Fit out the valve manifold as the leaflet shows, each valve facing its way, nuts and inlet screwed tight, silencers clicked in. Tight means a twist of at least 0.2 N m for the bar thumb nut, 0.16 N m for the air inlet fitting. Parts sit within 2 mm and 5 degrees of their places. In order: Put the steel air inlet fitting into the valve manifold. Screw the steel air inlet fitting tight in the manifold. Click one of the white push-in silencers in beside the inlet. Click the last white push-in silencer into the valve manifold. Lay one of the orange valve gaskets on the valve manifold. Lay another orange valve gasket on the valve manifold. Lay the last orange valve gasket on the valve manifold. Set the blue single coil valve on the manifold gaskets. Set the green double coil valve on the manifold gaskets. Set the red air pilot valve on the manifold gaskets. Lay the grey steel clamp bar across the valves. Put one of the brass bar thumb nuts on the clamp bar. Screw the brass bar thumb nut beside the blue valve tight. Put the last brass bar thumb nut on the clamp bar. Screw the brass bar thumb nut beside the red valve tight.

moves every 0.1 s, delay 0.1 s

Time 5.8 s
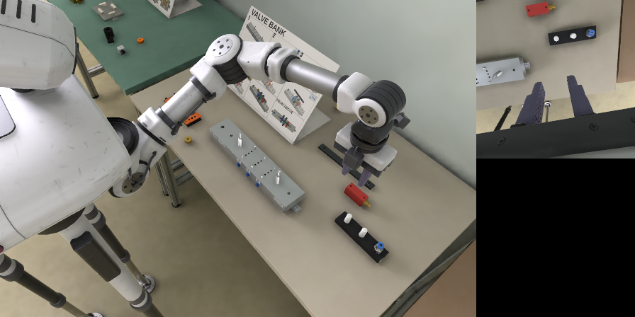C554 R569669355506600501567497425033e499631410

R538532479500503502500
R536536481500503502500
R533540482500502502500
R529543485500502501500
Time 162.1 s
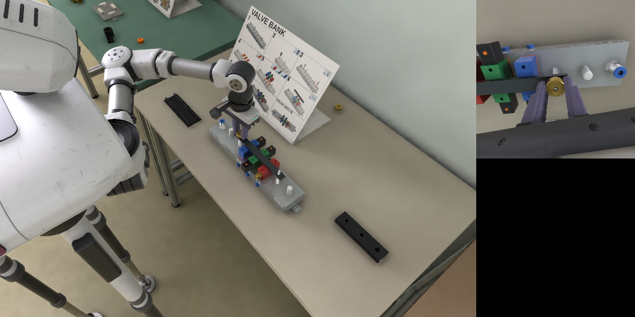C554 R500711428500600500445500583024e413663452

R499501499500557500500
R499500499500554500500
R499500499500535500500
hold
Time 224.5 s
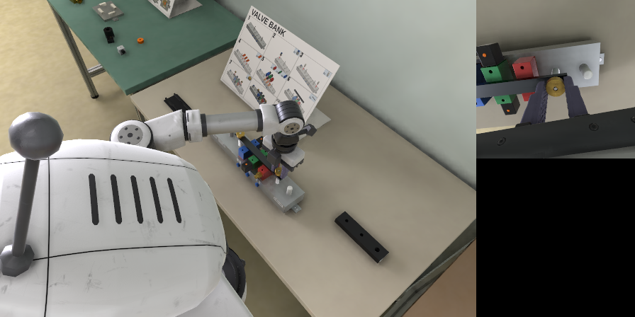C554 R528712391499600500552500415025e441652369

R501500500500555500500
R501500500500555500500
R501500500500556500500
R501500500499556500500
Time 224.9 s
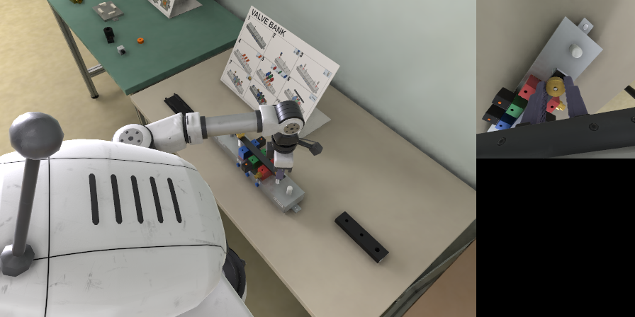C554 R529712392500600500475500403025e441656370

R501500500499555500500
R501500500500555500500
R500500500500555500500
R500500500500556500500
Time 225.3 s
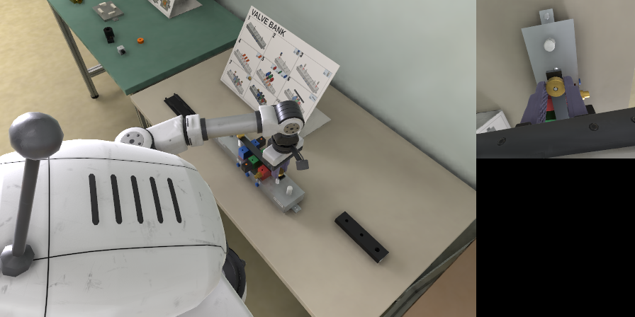C554 R529712392500600500413500451025e441659370

R500500500499555500500
R500500500499555500500
R500500500500555500500
R500500500500555500500
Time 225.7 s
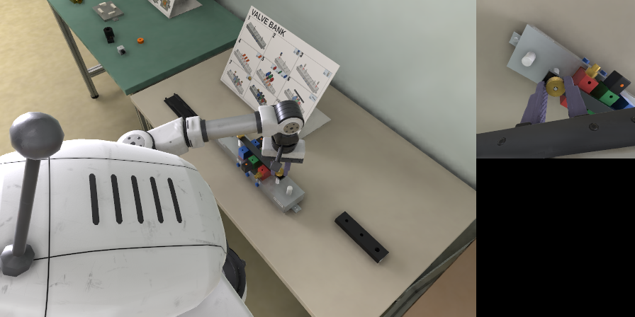C554 R529712392500600500405500530025e441662371

R500500500500554500500
R500500500500554500500
R500500500500551500500
R500500500500533500500
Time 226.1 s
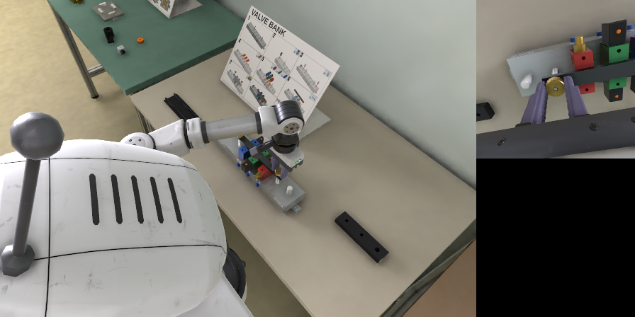C554 R529712392500600500453500588025e441664371

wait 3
R500500500500500500515
R500500500500500500507
hold
hold
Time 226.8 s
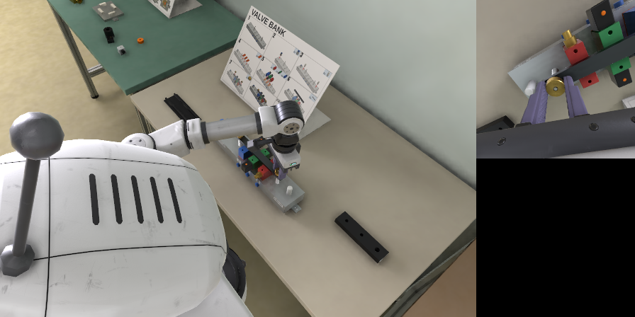C554 R529712392500600500463500593025e441664371

hold
hold
R500500500500488500500
R500500500500467500500e500500500
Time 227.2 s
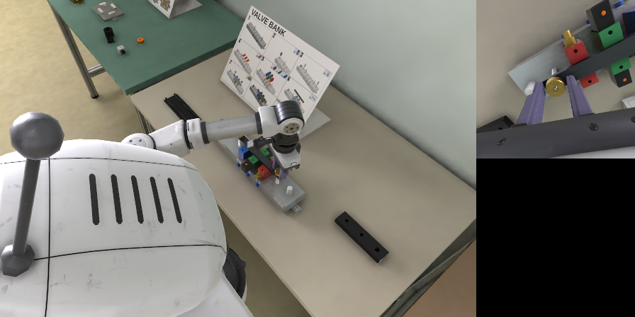C554 R529712392500600500457500590032e441664371

R500500500500451500500
R500500500500446500500
R500500500500445500500
R500500500500445500500
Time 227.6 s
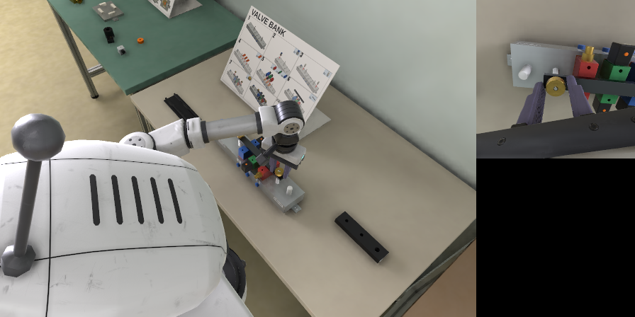C554 R529712392500600500407500536032e441662371

R500500500500445500500
R500500500500446500500e498496499
R500500500500446500500
R500500500500445500500
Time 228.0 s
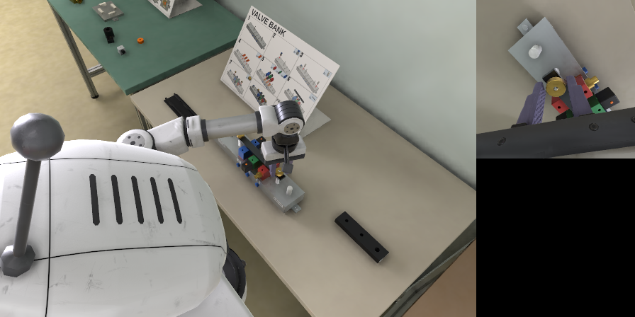C554 R529712391499600500409499458032e441660371

R500500500500445500500
R500500500500446500500
R500500500500446500500
R500499500500445500500e499496499
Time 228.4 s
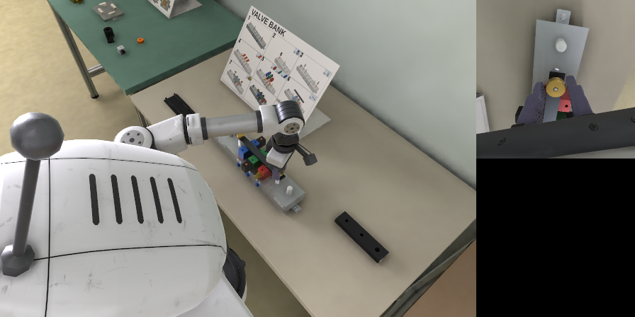C554 R529712392499600499467499406032e441656370

R500500500500445500500
R500500500500445500500
R500500500501446500500
R500500500501446500500
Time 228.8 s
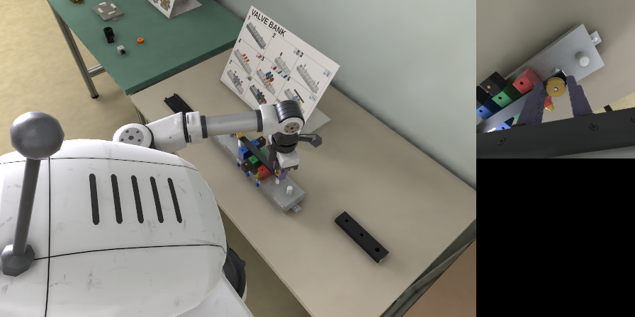C554 R529712392500600500546500411032e441653369

R500500500500445500500
R501500500500445500500
R500500500500446500500
R500500500500446500500
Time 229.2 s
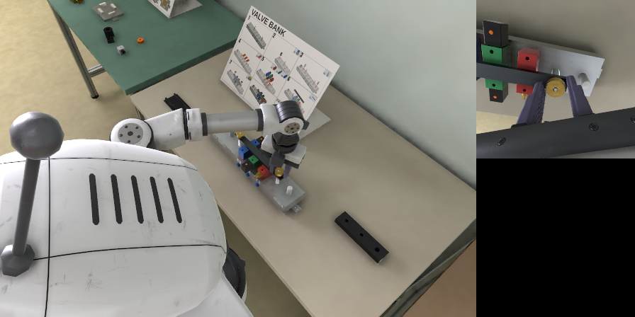C554 R529712392500600500596500471032e441648369

R500500500500445500500
R501500500500445500500e501490498
R500500500500446500500
R500499500500446500500
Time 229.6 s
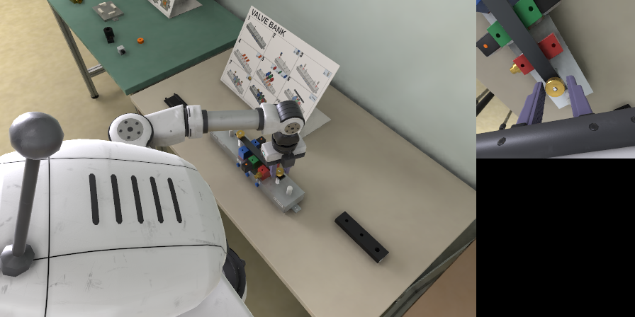C554 R529712392500600499587501549032e442643368

R500499500500457500500
R500500500500478500500
hold
hold
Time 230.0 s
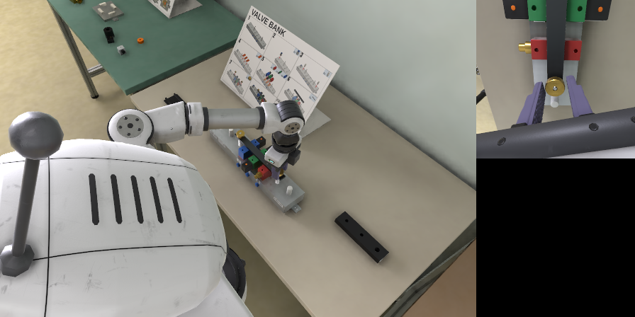C554 R529712392500600499561501579032e443640367

R500500500500501500468
hold
hold
hold
hold
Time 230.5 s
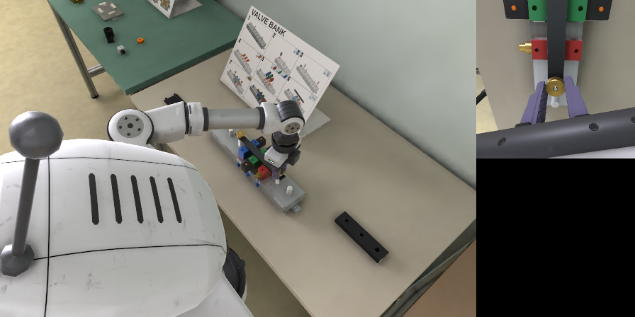C554 R529712391500600499562501578024e443640367

hold
R501500501501512500500
R500500501501533500500
R500500501500549499500
R501500501500555499500e496516503
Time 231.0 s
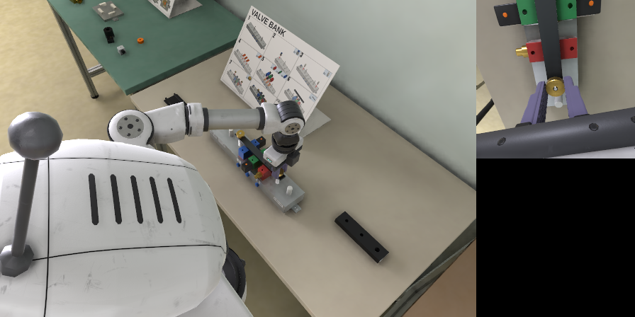C554 R529712391499600500583501556024e442643367

R501500501500555500500
R501500501500555500500
R501500501500555499500
R501500501500556499500
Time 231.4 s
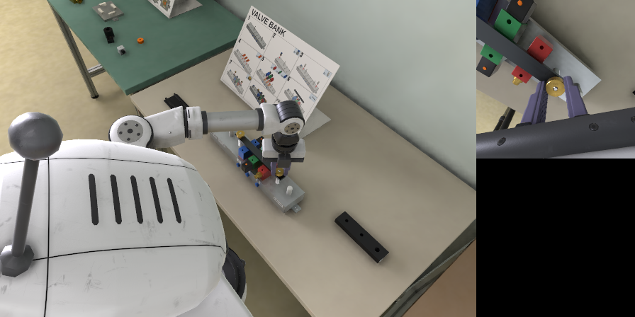C554 R528712391499600499598501479024e441648369

R501500501500556499500
R501500501500555499500
R501500501500555499500
R501500501500555499500
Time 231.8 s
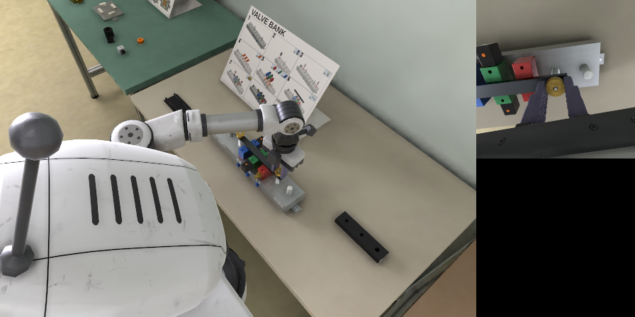C554 R528712391499600500553500415024e441652369

R501500500500556499500
R501500500500556499500e500513502
R501500500500555500500
R501500500500555500500
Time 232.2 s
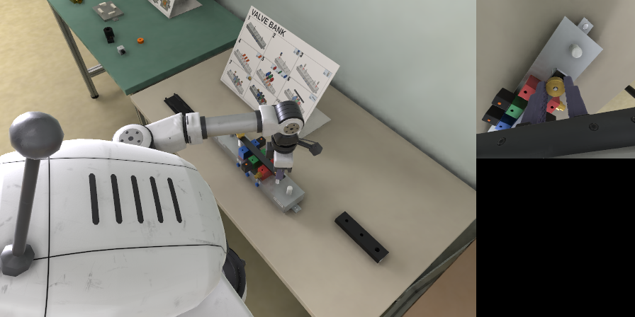C554 R528712392500600500475500403024e441657370

R501500500500556500500
R501500500499556500500
R501500500499555500500
R500500500500555500500
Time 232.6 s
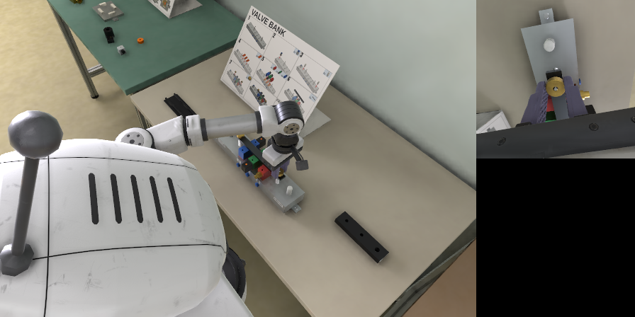C554 R529712392500600500413499451024e441660371

R500500500500556500500
R500500500500556500500
R500500500500555500500
R500500500500554500500
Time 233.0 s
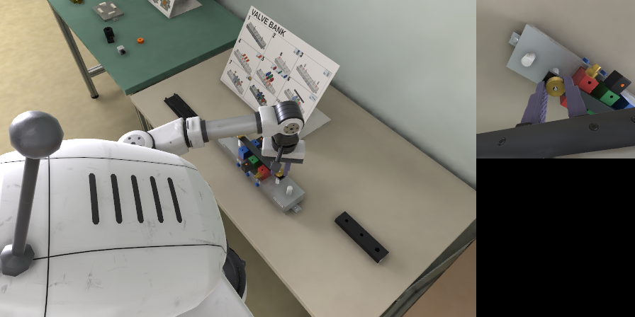C554 R529712392500600500405500530024e441662371

R500500500500554500500
R500500500500555500500e501510501
R500500500500543500500
R500500500500521500500
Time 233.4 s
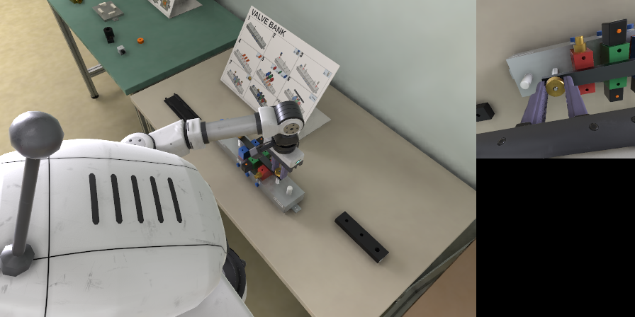C554 R529712392500600500454500589024e441666371

hold
hold
R500500500500500500515
R500500500500500500508
hold
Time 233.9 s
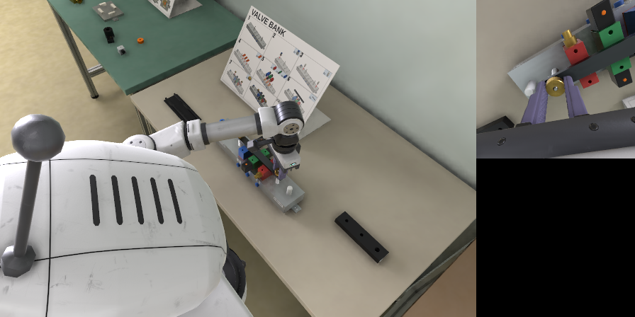C554 R529712392500600500463500593024e441666371

hold
R500500500500496500500
R500500500500478500500
R500500500500458500500
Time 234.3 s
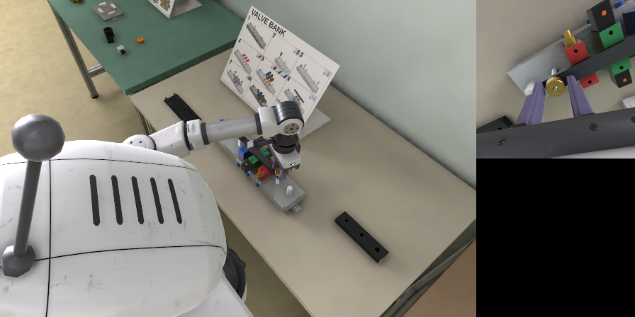C554 R529712392500600500458500591032e441665371

R500500500500447500500
R500500500500445500500
R500500500500445500500
R500500500500446500500
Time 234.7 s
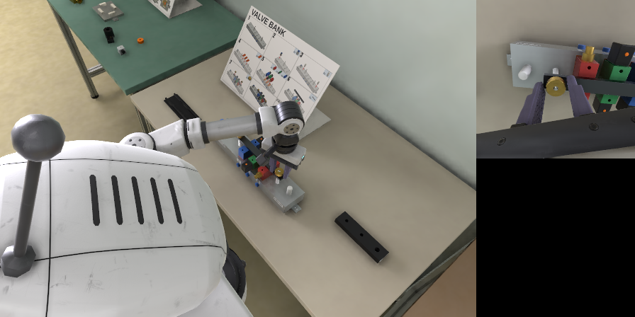C554 R529712392500600500407500536032e441662371

R500500500500446500500
R500500500500445499500
R500500500500445499500e499497499
R500500500500446500500
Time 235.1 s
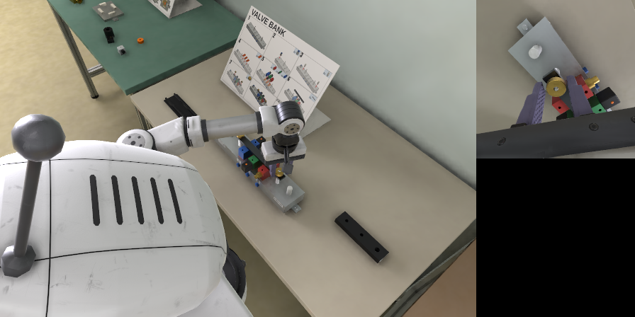C554 R529712392500600500414500449032e441660370

R500500500500446500500
R500500500500445500500
R500500500500445500500
R500499500500446500500
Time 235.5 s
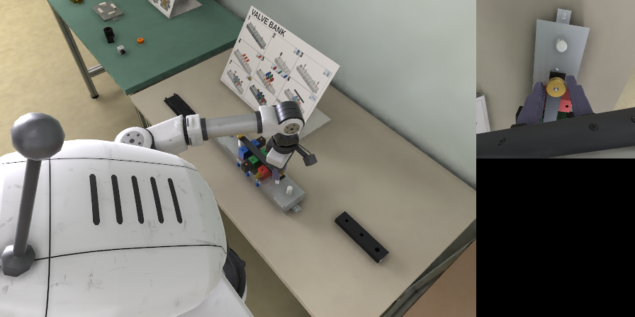C554 R529712392499600500467500405032e441656370

R500500500500446500500
R500500500500445500500e500494499
R500500500500445499500
R500500500500445499500
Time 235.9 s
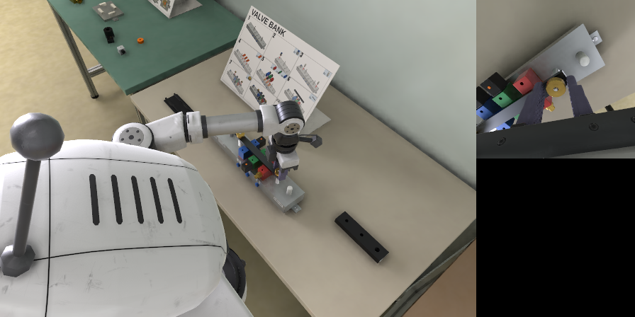C554 R529712392500600500554500416032e441653369

R500500500500446500500
R500500500500446500500
R500500500500445500500
R500499500500445500500
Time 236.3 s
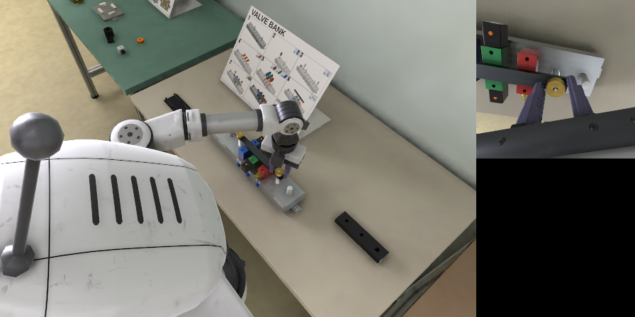C554 R529712392500600500598500481032e441648368

R500499500500446500500e502490498
R500500500500446500500
R500501500500445500500
R501500500500449500500
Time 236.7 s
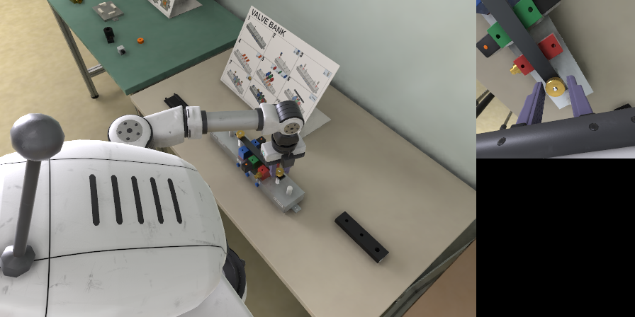C554 R529712392500600500582500557032e442643367

R500500500500468500500
R500500500500488500500
hold
R500500500500500500468
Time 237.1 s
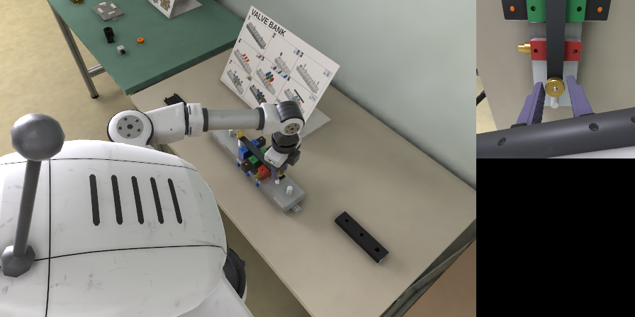C554 R529712392500600500562500579032e442640367

hold
hold
hold
hold
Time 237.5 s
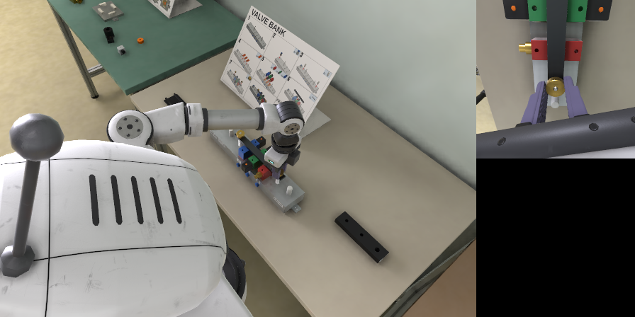C554 R528712391500600500562500578024e442641367

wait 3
R501500500500523500500
R501500500500546500500
R501500500500556500500e497517504
R501500501500557500500
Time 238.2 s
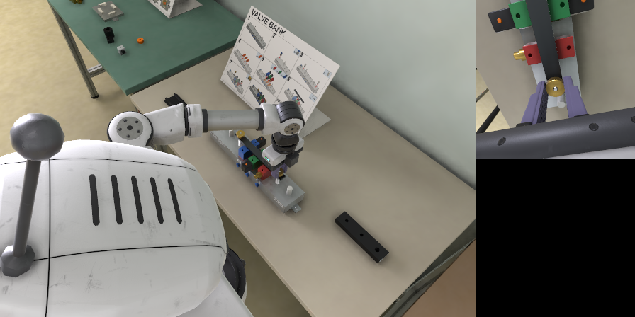C554 R528712391500600500589500546024e442645368

R501500501500557500500
R501500501500557500500
R501500500500557500500
R501500500500557500500
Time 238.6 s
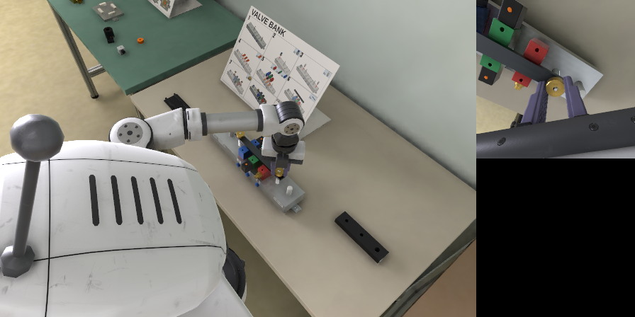C554 R528712391500600500594500466024e441650369

R501500500500557500500
R501500500500557500500
R501500500500557500500
R501500500500557500500
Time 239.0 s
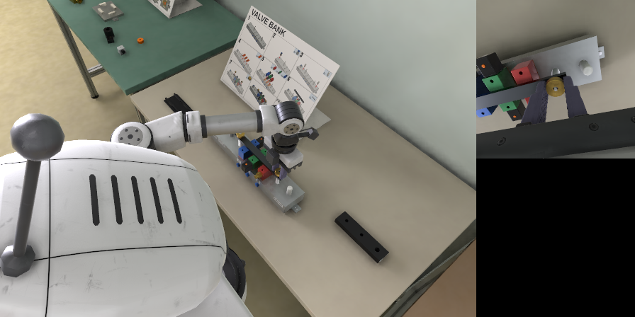C554 R529712391500600500538500408024e441654370

R501500500500557500500
R501500500500557500500
R500500500500557500500
R500500500500557500500
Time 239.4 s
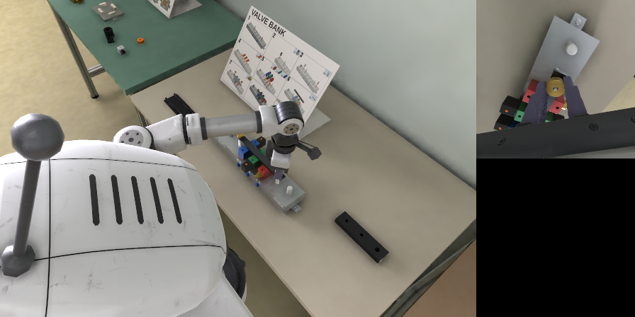C554 R529712392500600500458500409024e441658370

R500500500500557500500
R501500500500557500500
R500500500500556500500e502511502
R500500500500556500500
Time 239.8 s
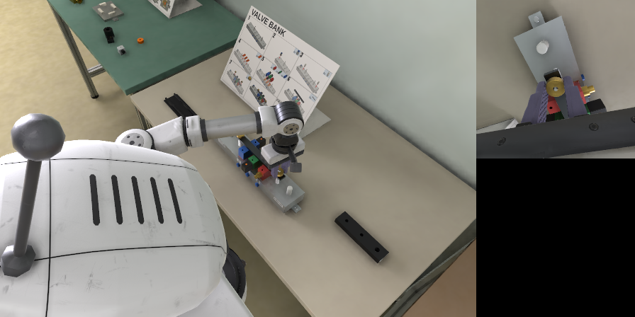C554 R529712392500600500404500471024e441661371

R500500500500557500500
R500500500500553500500
R500500500500534500500
R500500500500514500500
